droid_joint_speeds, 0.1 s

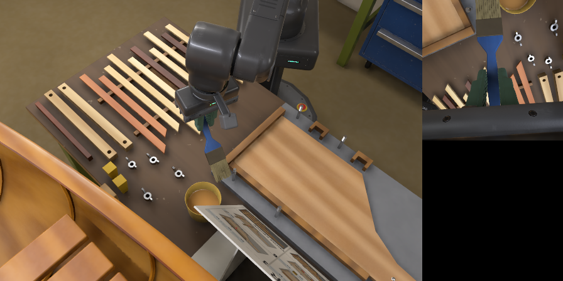R joints 8 39 67 -4 78 -43, 594 -160 189, -8 -6 -100, 59 -81 0, 15. Torso joints 447. Base. Camera 1040 -97 846, -52 -6 -85, -14 99 2

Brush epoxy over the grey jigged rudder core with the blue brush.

[-0.06, 0.50, -0.71, -0.56, 0.34, -0.96, 1.00, 0.000, 0.000, 0.000, 0.00]
